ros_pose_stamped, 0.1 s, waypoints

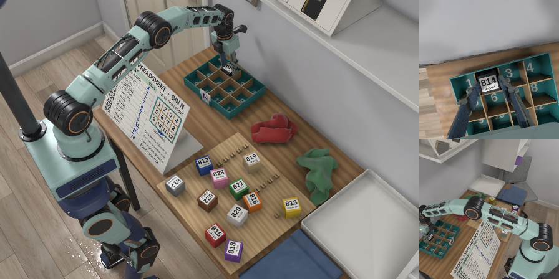R 718 160 867, 12 2 -99, 15 -99 0, 53. Base. Camera -92 -991 2251, 31 51 -80, 83 -56 -4
pose: {position: {x: 0.7176, y: 0.1602, z: 0.8675}, orientation: {x: -0.995, y: -0.076, z: -0.059, w: 0.005}}
gripper: {position: 0.0535}
base: {forward: 0.0000, left: 0.0000, turn_left: 0.000}

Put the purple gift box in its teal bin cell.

pose: {position: {x: 0.7175, y: 0.1602, z: 0.8704}, orientation: {x: -0.995, y: -0.079, z: -0.064, w: 0.003}}
gripper: {position: 0.0527}
base: {forward: -0.0003, left: -0.0010, turn_left: 0.000}
